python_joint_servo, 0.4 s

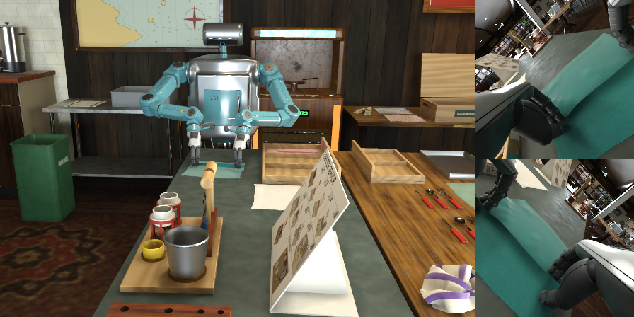R joints 68 25 -80 91 28 -70 69, 565 -80 16, 4 1 -100, 100 6 4, 32, tips 15 23 125, 21 70 125, 4 69 126. L joints 55 24 -61 90 20 -72 55, 582 109 14, 7 0 -100, -100 5 -7, 1, tips 16 -39 123, 21 -52 125, 4 -58 123. Torso joints 324. Base. Camera 2456 213 601, -96 -5 -28, -6 100 1
right.servo_j([1.184, 0.436, -1.403, 1.596, 0.487, -1.229, 1.202])
right.gripper.move(0.032)
right.move_thumb(0.015, 0.023, 0.125)
right.move_index(0.021, 0.070, 0.125)
right.move_middle(0.004, 0.069, 0.126)
left.servo_j([0.958, 0.419, -1.069, 1.571, 0.343, -1.252, 0.952])
left.gripper.move(0.001)
left.move_thumb(0.016, -0.039, 0.123)
left.move_index(0.021, -0.052, 0.125)
left.move_middle(0.004, -0.058, 0.123)
torso.move(0.324)
base.move(0.000, 0.000, 0.000)

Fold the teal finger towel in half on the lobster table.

right.servo_j([1.188, 0.427, -1.403, 1.578, 0.503, -1.232, 1.187])
right.gripper.move(0.023)
right.move_thumb(0.015, 0.024, 0.124)
right.move_index(0.021, 0.064, 0.125)
right.move_middle(0.004, 0.060, 0.125)
left.servo_j([0.956, 0.416, -1.071, 1.563, 0.342, -1.247, 0.951])
left.gripper.move(0.000)
left.move_thumb(0.016, -0.047, 0.120)
left.move_index(0.020, -0.044, 0.121)
